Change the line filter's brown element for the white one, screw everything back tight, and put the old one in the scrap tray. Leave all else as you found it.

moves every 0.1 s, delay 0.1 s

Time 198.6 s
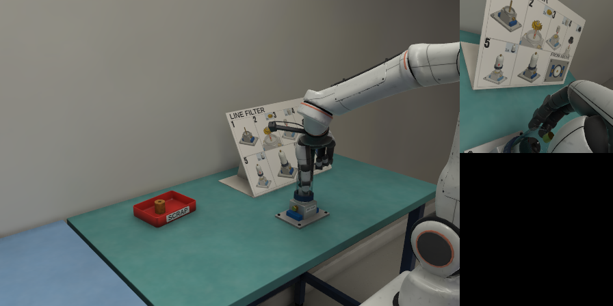C520 R559630545502600502509498600060t521526676i534607678m509607678r486557594l470555584e617528435

R501498500502474502500
R501498500501479502500
R501499501501482501500
R500499501501484501500
R500499501500485501500
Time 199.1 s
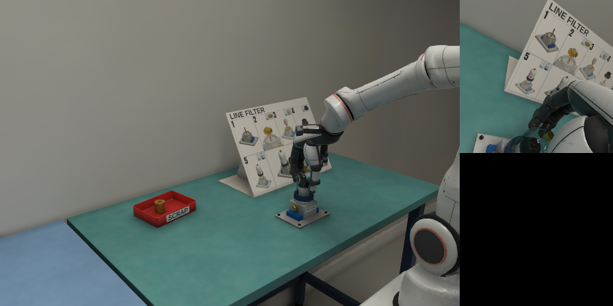C520 R559630545500600503466497594060t521526676i534607678m509607678r486557594l470555584e619528429

R501499501500486501500
R501499501500485501500
R500499501500485501500
R500499501500484501500
R500499501500482501500
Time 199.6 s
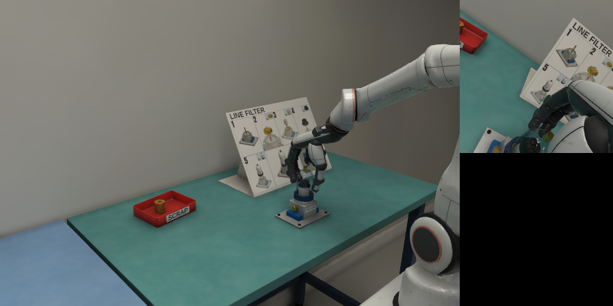C520 R559630546500600503441497581060t521526676i534607678m509607678r486557594l470555584e617528430

R500499500500480501500
R500500501499477501500
R500499501499474501500
R500500501499470501500
R500500501499464501500
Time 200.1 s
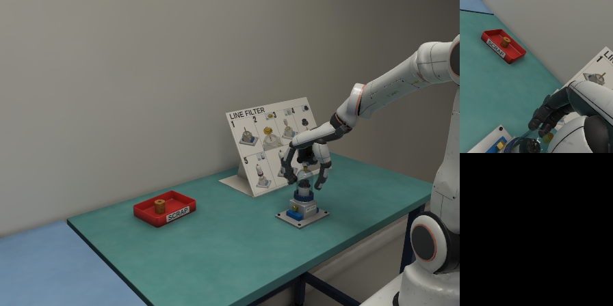C520 R559630546498600503413497549060t521526676i534607678m509607678r486557594l470555584e614528438

R500500501499462501500
R500500501499465500500
R500500500498473500500
R500500500498486500500
R501500500
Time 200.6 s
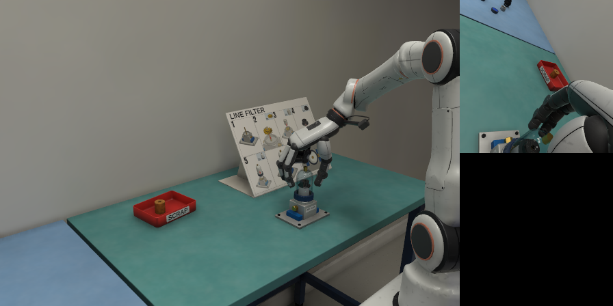C520 R559630546497600501400497491060t521526676i534607678m509607678r486557594l470555584e611529457

hold
hold
R501499499499501500500t500505500i500496500m500494499
R501499499500502500500t500510500i500490500m500489499
R501500499500503500500t500511500i500489500m500489500
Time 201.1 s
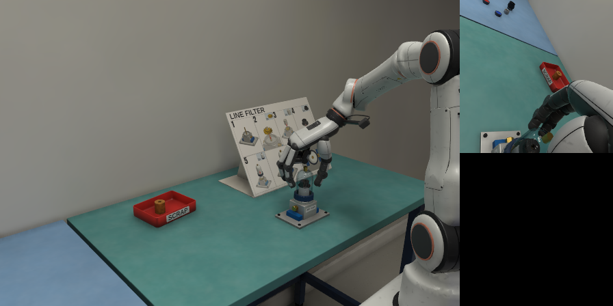C520 R559630546497600500400497491055t521528676i534604678m509604678r486557594l470555584e610530459

R500500499500504500500t500506499i500498500m500498500r500500499l500500499
R500500500500508500500t502516496i499495498m500495497r500500496l500501497
R500500499500515500500t503528492i498489497m499489495l501501496
R500499499500526500500t504530492i498487497m499488496r500500496l501501496
R500499499501535500500t503530492i498485497m499487496r500500496l501501497
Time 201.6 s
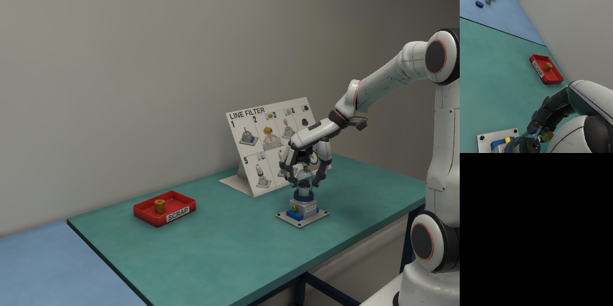C520 R559631546497600500400497510041t521536676i534599677m509597676r486557590l470556581e611529455

R500499498501537500500m500487496r500500496l501501497
R500499498501534500500r500501496l501501497
R500499499501529500500r500501496l500501497
R500499499502525499500
R500499499502522499500t504530491r500501496l500501497
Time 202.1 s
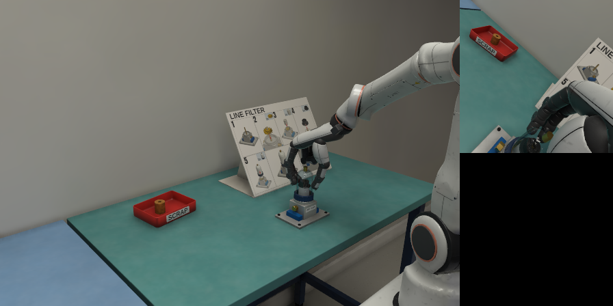C520 R559630546498600501424498565041t520536676i534598678m509597677r486558584l470558576e614528437

R500499499501520500500
R500499499501517500500
R500499499501515499500r499502498l500501498
R500499500501514499500
R500500500500514500500
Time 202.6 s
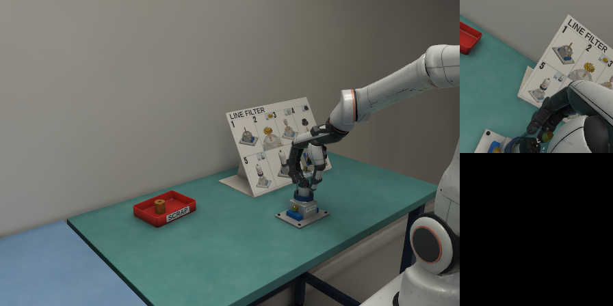C520 R559630545498600503450497587040t520536676i534599678m509597677r486559580l469560573e618528429

R500499500500514500500t505529491i498485496r500502499
R500499500500514499500
R500500500500515499500
R500500499500517499500
R500500499500520499500
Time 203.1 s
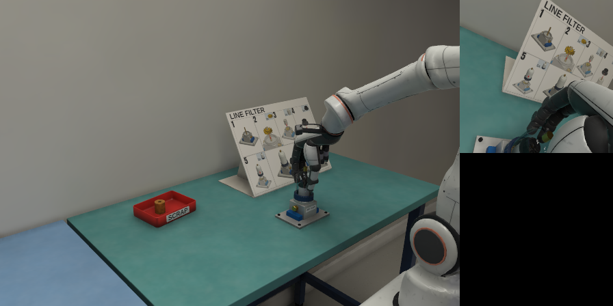C520 R559630545499600503476497597040t521536676i534599678m509597677r486561579l469560572e619528428

R500500500500523499500
R500500500500529499500
R500499500500535499500
R499500500500541499500
R499500500499545499500
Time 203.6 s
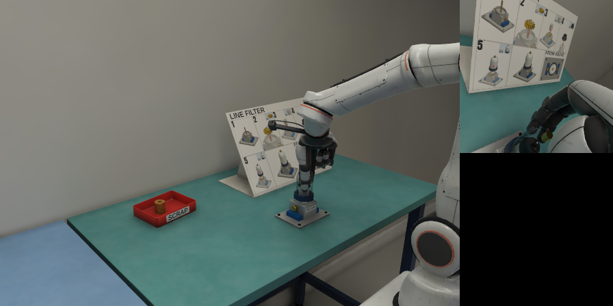C520 R559630545500600504529496596040t522536676i534599678m509596677r486561579l469560572e617528435

R499499500499547499500
R500499501499548498500
R500499501498551499500
R500499501498553499500
R500499501498554499500t502530491
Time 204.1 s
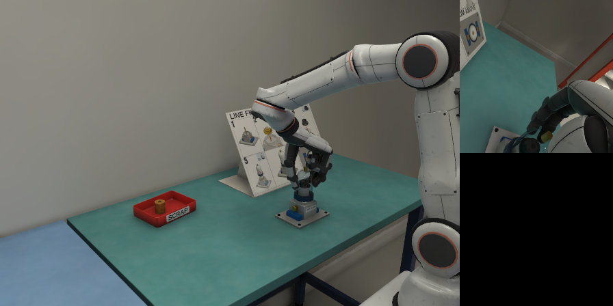C520 R559630545503600503594497535041t522535676i534598678m509596677r486561579l469560572e598530455

R500499501498554500500
R501499501499554500500
R501499500499554500500
R501499500499547501500
R501499500499537501500
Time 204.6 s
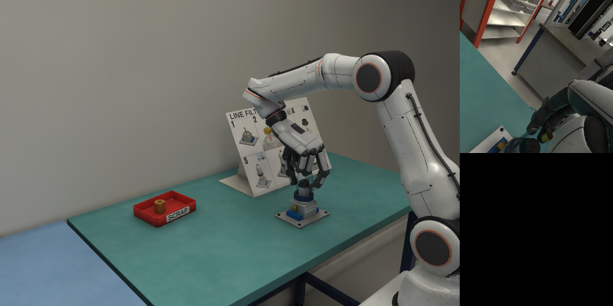C520 R558630546504600500580496441040t518536676i534598677m509597677r486561579l469560572e585542478

R501499499499532501500t508530492
R500499499499532502500
R500499499499531502500
R500499499499531502500t514530492
R501498500500532501500t516528493m499488496
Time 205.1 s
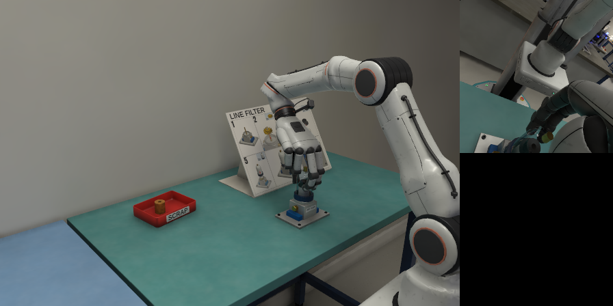C520 R558631546503600497534497406038t512537675i535597677m509596677r486561579l469560572e588546487

R502498500500532501500t519526494i497487497m499489497
R504498501500532501500t520524494m500493498
R505498501500532502500t512520495i498491498m500495498
R507498501501523502500t513516497i498492498m500498499
Rt514512498i499494499m500501500
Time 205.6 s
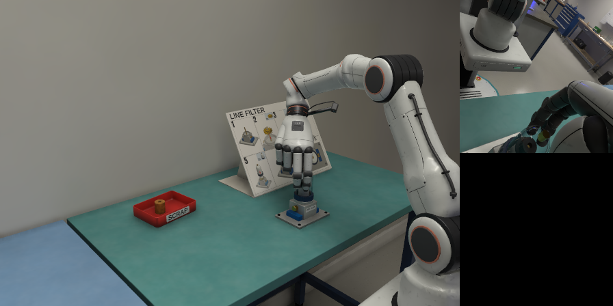C520 R557631546501600496480496402030t507541674i534597677m508590675r486561579l469560572e594545488

R506497500501504501500t516508499i499496499m500501500
Rt517506500m500502500
Rt516506500i499496499
Rt511508499m500499500
R505499499500500500500t505504500i500498500m500499500
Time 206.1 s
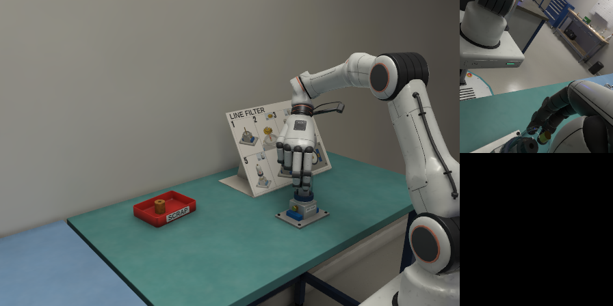C520 R557631546500600497475497403035t509539674i534598678m508593676r486561579l469560572e596543487

R505498499500498500500t499500500i501500500
R504498499500498500500t500499500i500501500m500501500
R503498500500498501500t501499500i500502500m500501500
R502498500500497501500t502499500i500503500m500502500
R502498500500497500500t502497500i500504500m500503500
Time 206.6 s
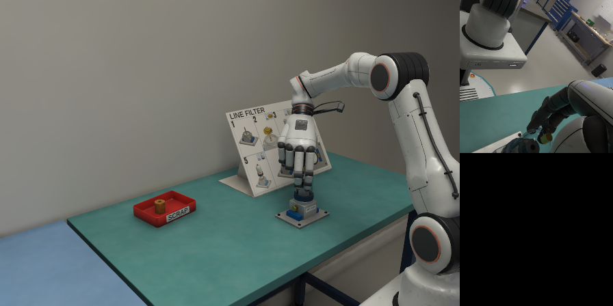C520 R558630546500600497478497402040t507536674i534600678m508596677r486561579l469560572e596543487

R501495499500488500500t508488501i500509500m501511500r500497504l501498505
R500491499500476500500t511481501i500514500m501519500r500496506l500498504
R499489498500468500500t511482502i500515500m501520501r500499507l501497508
R499488498500464500500t506490501i499508500m500511501r500499504l500499503
R499487498500460499500t503497501m500503501r500500503l502497505
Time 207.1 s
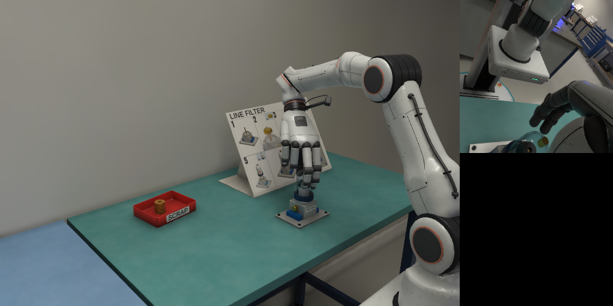C520 R559626546500600498516498401079t519517676i534617678m509617677r486558586l469557578e592545487

R499485498500457499500r500500503l501498504
R500484498500453499500m500499500r500500503
R501483498500449499500r500500503l500500502
R500479497504453496500r500500503l500501502
R500473495509459495500r500500503
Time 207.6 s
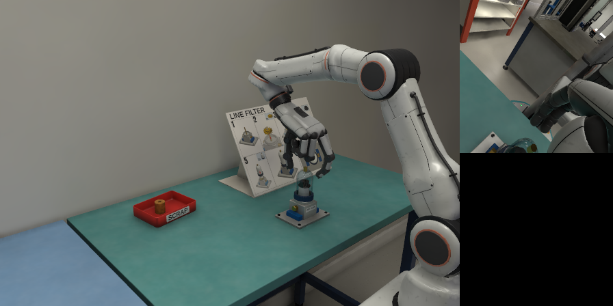C520 R559618546501600500585499447080t521516677i533617678m509617678r486558591l470555583e587541478

R501469492515464495500r500499502
R503468490518468496500
R505469488519471499500
R507472487517473501500
R508475486516475502500
